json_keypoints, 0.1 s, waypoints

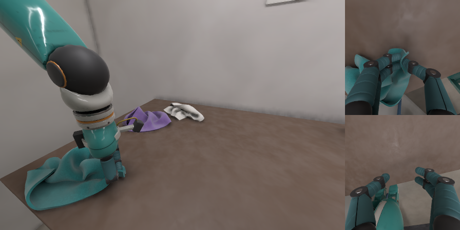R 415 -316 280, 0 1 -100, -20 -98 -1, 55, tips 0 -37 145, 12 35 147, -12 35 147. L 309 252 24, 3 4 -100, -61 -79 -5, 0, tips 0 7 142, 12 -11 145, -12 -10 145. Base. Head 25 25. Camera 192 39 273, 82 38 -42, 42 -91 0
{"right": {"points": [415.3, -316.8, 400.5, 422.7, -279.3, 280.7, 407.9, -352.6, 280.2], "thumb": [0.0, -36.9, 145.5], "index": [11.5, 35.1, 147.0], "middle": [-11.5, 35.0, 147.1]}, "left": {"points": [305.8, 247.3, 143.4, 303.0, 244.3, 23.0, 315.1, 260.2, 24.0], "thumb": [0.0, 6.8, 141.9], "index": [11.5, -10.6, 145.0], "middle": [-11.5, -9.9, 145.0]}, "base": [0.0, 0.0, 0.000], "head": [0.438, 0.438]}

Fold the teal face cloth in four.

{"right": {"points": [414.9, -316.2, 400.2, 422.4, -278.6, 280.5, 407.6, -352.1, 279.9], "thumb": [0.0, -36.8, 145.5], "index": [11.5, 34.3, 147.1], "middle": [-11.5, 34.8, 147.2]}, "left": {"points": [306.3, 246.5, 163.4, 303.4, 243.4, 43.0, 315.5, 259.3, 44.0], "thumb": [0.0, -6.9, 135.2], "index": [11.5, 4.4, 139.0], "middle": [-11.5, 4.1, 138.9]}, "base": [0.0, 0.1, 0.000], "head": [0.435, 0.439]}
